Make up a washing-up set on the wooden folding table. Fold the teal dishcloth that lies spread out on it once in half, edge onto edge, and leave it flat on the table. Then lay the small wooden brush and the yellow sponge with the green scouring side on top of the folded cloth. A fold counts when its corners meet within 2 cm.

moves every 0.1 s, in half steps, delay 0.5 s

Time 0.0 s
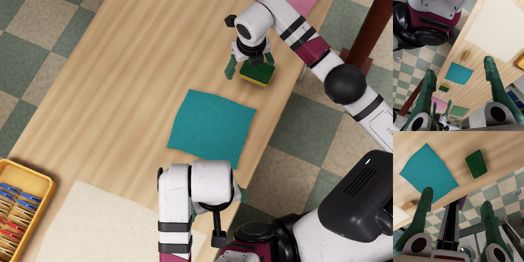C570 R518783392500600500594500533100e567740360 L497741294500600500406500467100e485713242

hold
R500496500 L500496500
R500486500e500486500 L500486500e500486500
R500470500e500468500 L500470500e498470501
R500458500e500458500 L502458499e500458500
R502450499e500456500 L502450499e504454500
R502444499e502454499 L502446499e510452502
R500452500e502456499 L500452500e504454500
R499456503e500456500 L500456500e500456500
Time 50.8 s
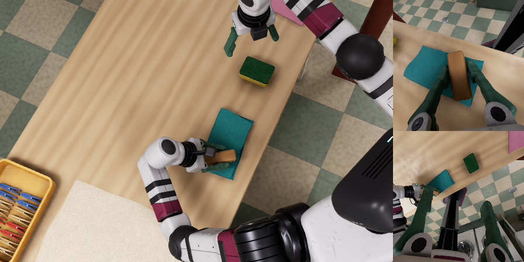C570 R518752392500600500594500533100e567708359 L500829345571569512518500402032e477796281

hold
hold
hold
hold
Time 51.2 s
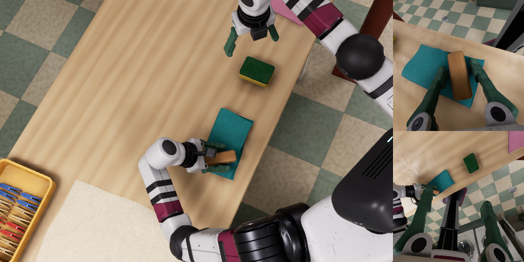C570 R518752392500600500594500533100e567708359 L500829345571570513518500402056e477796280

L491478500502500499500
L481452498
L473428495
L471412494502504499500
L473406491504510500500
L479410490506512499500
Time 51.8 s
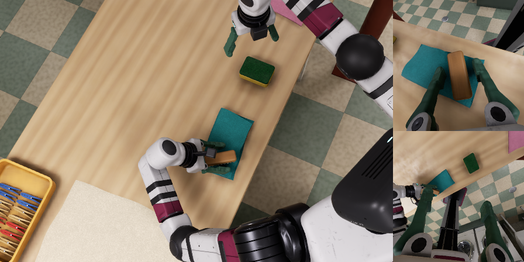C570 R518752392500600500594500533100e567708359 L500829345571570513518500402057e476795280

L487430491506510499500
L491450491504510500500
L497474495
L499492498
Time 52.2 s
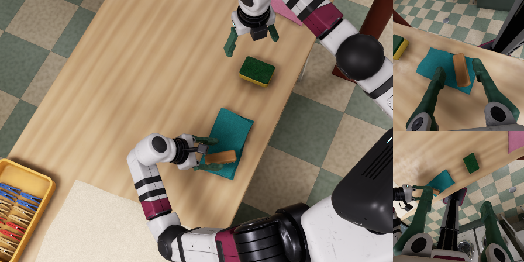C570 R518752392500600500594500533100e567708359 L494812343571570512516502401057e467787281

hold
hold
hold
R499502503501502502500e500510509
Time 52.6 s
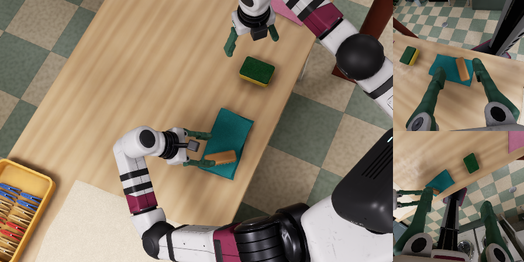C570 R518752392500600500594500533100e567708359 L491798341571570510508506401057e462781281

R497510508500508504500e502518513
R493524517499516507500e506524513
R488536526499526512500e505536520
R486546531498534514500e511550526
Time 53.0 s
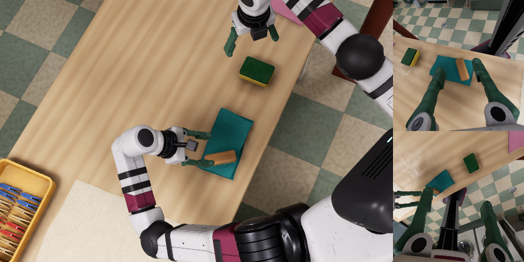C570 R518752392500600500594500533100e567708359 L491798341571569510508505400057e462781281

R485556537497542517500
R484564539497550521500
R485572541495556525500
R489578541491562527500
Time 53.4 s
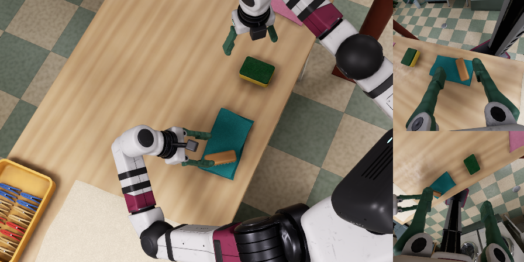C570 R517755395496600500597504524100e568714362 L491798341571569510508506400057e462781281

R494582541488568530500
R499584538485572532500
R507584532480576532500
R514582524477576534500
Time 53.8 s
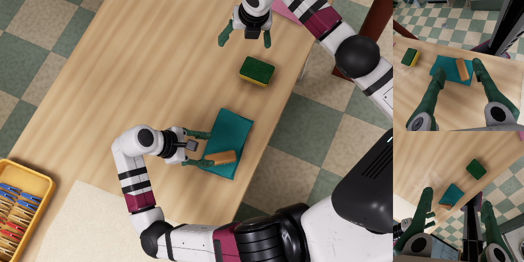C570 R513769403482598502598518490100e572730369 L491798341571569510508505400057e462781281

R522578518477576534500
R529572513475572535500
R532564506474568533500
R534558501473564531500
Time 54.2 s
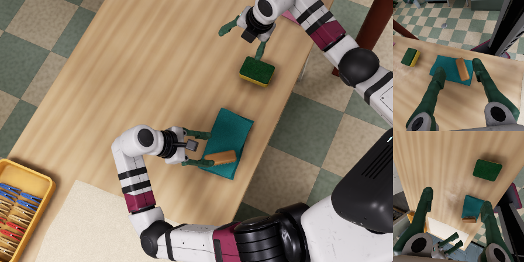C570 R512787412462592507573534440100e580752371 L491798341571569510508505400057e462781281

R535550498475558530500
R535540494478550527500
R534532492480542523500
R528524493485534519500
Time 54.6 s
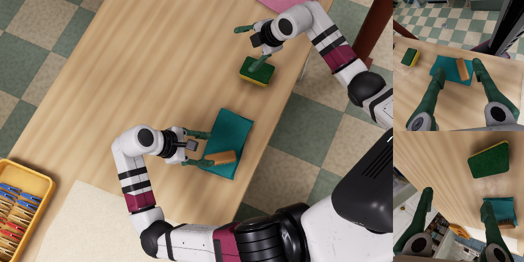C570 R518804415446582516519531407100e591775365 L491798341571569510508505400057e462781281

R521518494487526515500
R515512495492518511500
R507506496496508504500
hold
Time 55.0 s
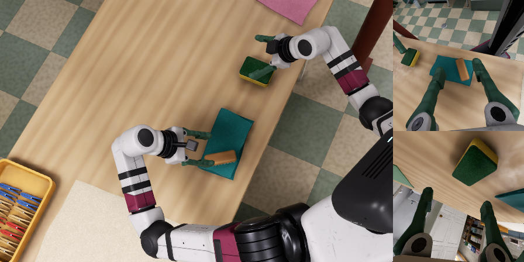C570 R526814414438574526473512404100e600789356 L491798341571569510508505400057e462781281

hold
R489522501500500500497
R479544503500498500496
R478552504
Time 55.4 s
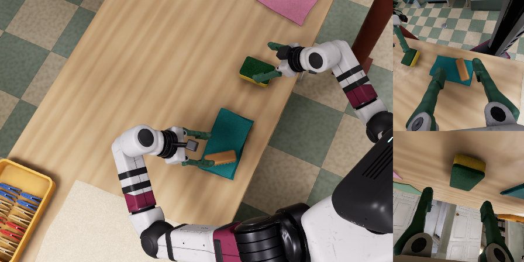C570 R530817413436569532456500410100e603794351 L491798341571569510508505400057e462781281

R480548505
R483544506
R487536504
R493520504
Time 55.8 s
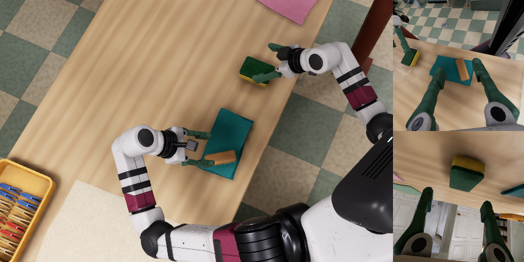C570 R528821413435570531456500410100e602793351 L491798341571569510508505400057e462781281

hold
hold
R502500499500500500460
R500500500500500500460
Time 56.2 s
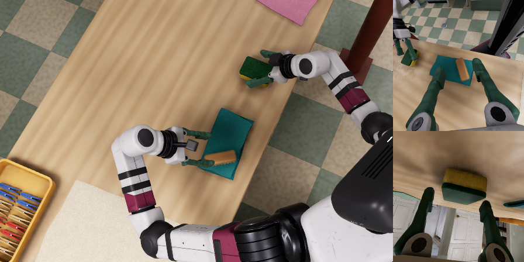C570 R524831415435570531457500410096e598792352 L491798341571569510508505400057e462781281

R500500500500500500460
hold
R499500498500500500460
R499500498500500500461
hold
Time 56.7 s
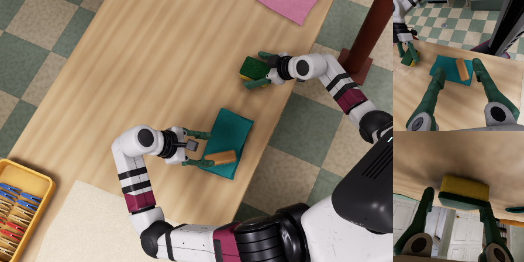C570 R524833415435570531457500410096e598791352 L491798341571569510508505400057e462781281

hold
hold
hold
hold
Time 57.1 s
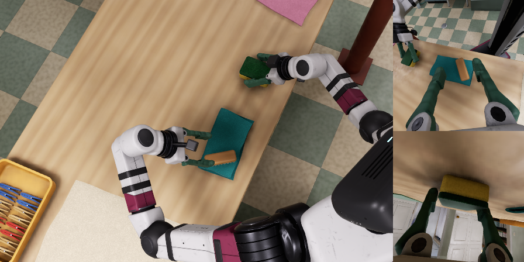C570 R523833415435570531457500410074e598791352 L491798341571569510508505400057e462781281

hold
R501498502
R501480502
R500458500
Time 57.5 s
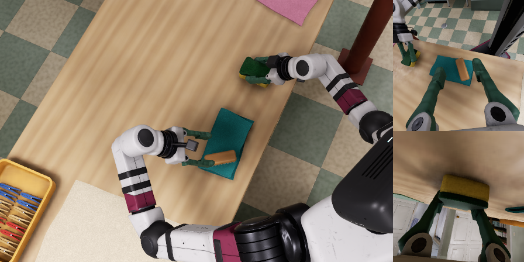C570 R523833415435570531457500410050e598791352 L491798341571569510508505400057e462781281

R500442500
R500434500
R500442500
R500458500
R500478500
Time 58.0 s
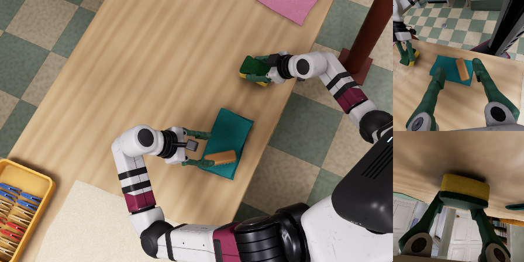C570 R523828415435570531457500410050e598791352 L491798341571569510508505400057e462781281

hold
hold
hold
R495500489500492500500
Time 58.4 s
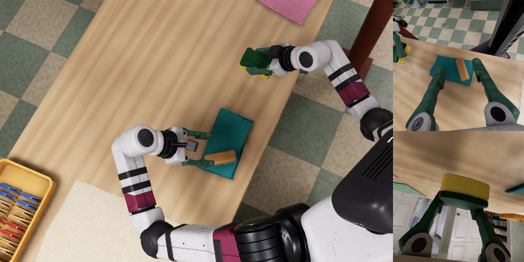C570 R523816415435570531456500410050e599790354 L491798341571569510508505400057e462781281

R489500474500482500500
R483498461500474500500
R480498454500470500500
R477500449500466500500
R478500446500466500500
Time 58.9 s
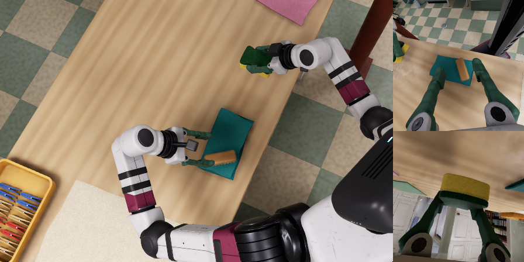C570 R523815414435570529459500409050e598790354 L491798341571569510508505400057e462781281

R479500448500466500500
R479500448498464501500
R479500448498464501500
R479500448500464500500
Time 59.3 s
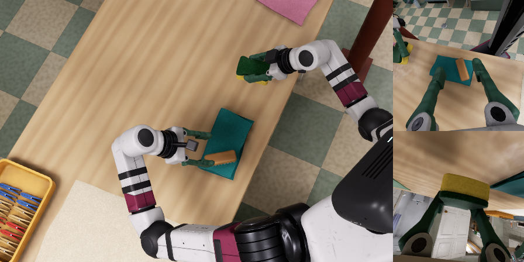C570 R519815404430570515480500402050e597790353 L491798341571569510508505400057e462781281

R479498448500464500500
R479500448500466500500
R481500447500466500500
R481498447498464501500
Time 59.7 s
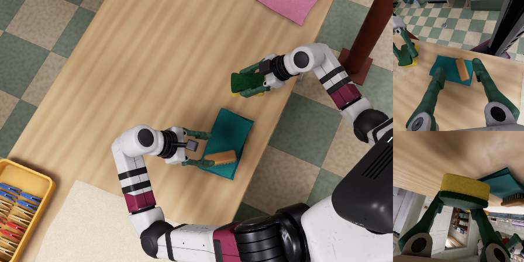C570 R514815393428569495507500400050e593789352 L491798341571569510508505400057e462781281

R481500449497464499500
R481502452500466500500
R484504459500468500500
R489510465500470500500
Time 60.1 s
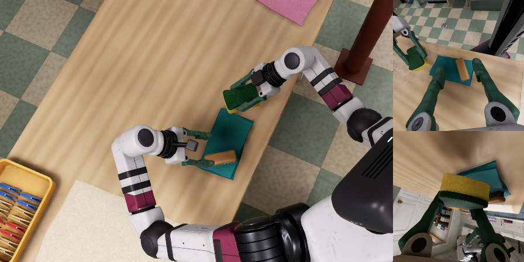C570 R509815381432569477533501406050e588787352 L491798341571569510508505400057e462781281

R490524471500480500500
R491540478500490500500
R494546487
R498546496
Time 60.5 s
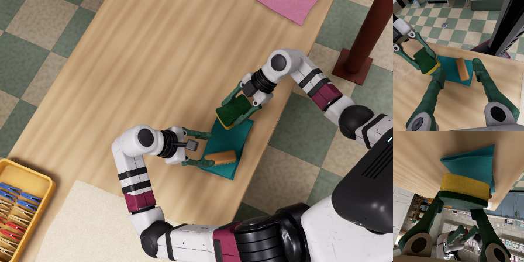C570 R505816371440569459556500417050e582782353 L491798341571569510508505400057e462781281

R501538502
R503526501502500499534
hold
R500502500
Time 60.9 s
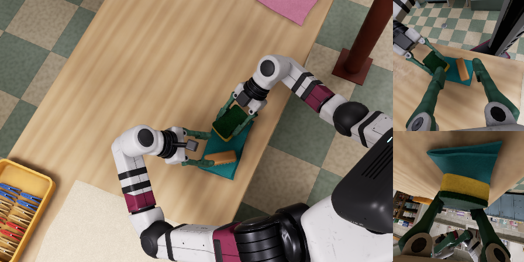C570 R503824366445569453565500424050e579779354 L491798341571569510508505400057e462781281

hold
hold
hold
hold
